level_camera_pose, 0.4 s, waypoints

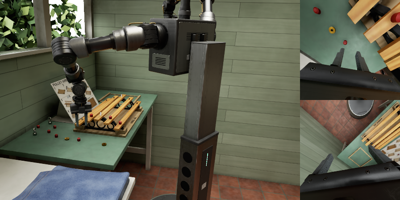R 129 79 1852, 0 100 0, -70 0 -72, 110. L -370 553 1289, 1 100 0, 92 0 40, 36. Base. Camera 642, 1 30 96, 100 -3 0
R532520713500600500430500428110 L407638572501600500592500540036 B500500500

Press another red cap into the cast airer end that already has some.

L403653570500600500591500541036
